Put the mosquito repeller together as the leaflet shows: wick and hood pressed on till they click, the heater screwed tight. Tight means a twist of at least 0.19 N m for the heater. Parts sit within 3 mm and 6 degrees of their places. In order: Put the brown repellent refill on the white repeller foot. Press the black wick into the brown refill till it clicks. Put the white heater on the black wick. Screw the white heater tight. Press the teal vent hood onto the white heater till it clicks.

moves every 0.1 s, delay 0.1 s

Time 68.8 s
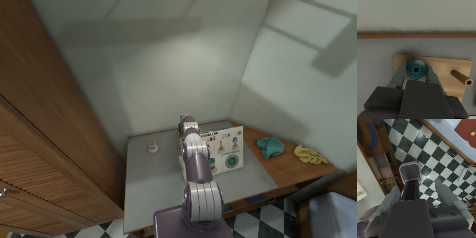C543 R597629212500600500522500402094e541539191 L510718435500597524600499504051e513627361 E577543

hold
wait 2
L494486495501501500500
L486475491502502500500
L474470483503503499500
L465474475504504499500
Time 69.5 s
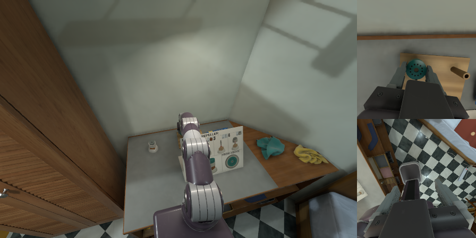C543 R597630212499600499522500402094e540539191 L504710432501596527600499502051e509614359 E577543

L458475471504504499500
L455478471504504500500
L455481471504504500500
L455483471504504500500
L454483472504504500500
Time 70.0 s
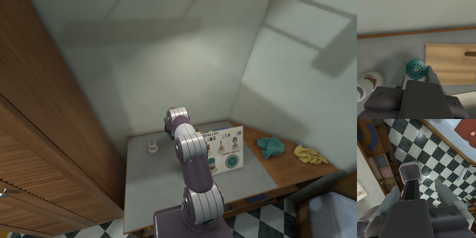C543 R597629212500600499522500402094e541539191 L482700418504593535600498494051e495596350 E577543

L453484473504504500500
L453485472504504500500
L453486471504504500500
L454489472505505500500
L458493474505505500500
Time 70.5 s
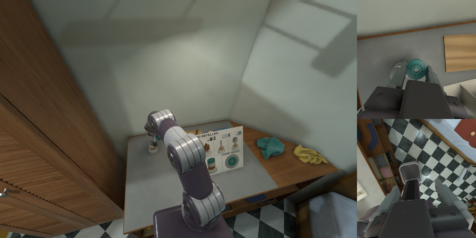C543 R597629212500600500522500402094e541539191 L458692404507590543599499486051e481592337 E577543

L469502481504503500500
L483509489502501500500
L494509495
L498503498
hold
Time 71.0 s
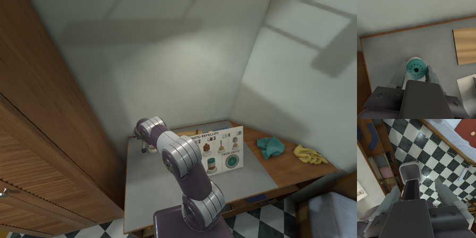C543 R597629212500600500522500402094e541539191 L448695398509589546599499483051e475596333 E577543

hold
hold
hold
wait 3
L502499499
hold
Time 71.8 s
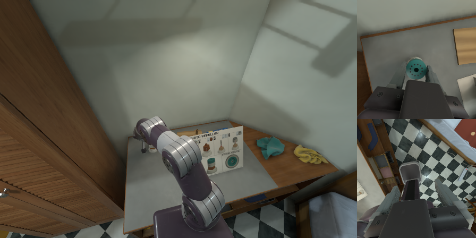C543 R597629212500600500522500402094e541539191 L448695399509589546599499483051e475595333 E577543

L502499500
hold
hold
hold
L501500497
L502503495501501501500
